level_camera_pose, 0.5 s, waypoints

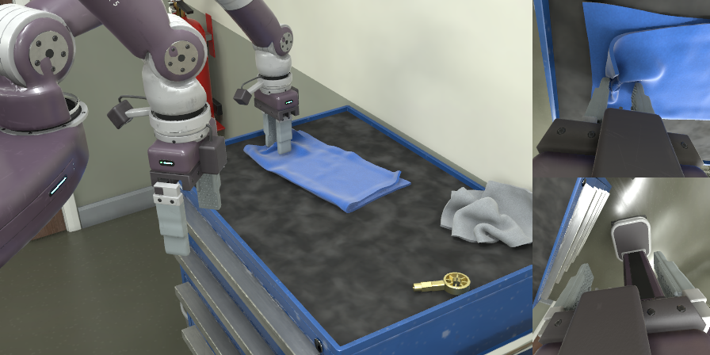R -120 483 754, 0 100 0, -30 0 -95, 94. L -18 682 1347, -1 100 -2, 53 -1 -85, 36. Camera 708, -3 49 87, 100 6 0
R470621438500600500470500405094 L496671587499600498553499415036

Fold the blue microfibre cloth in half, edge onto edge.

L496673587499600499553499415036
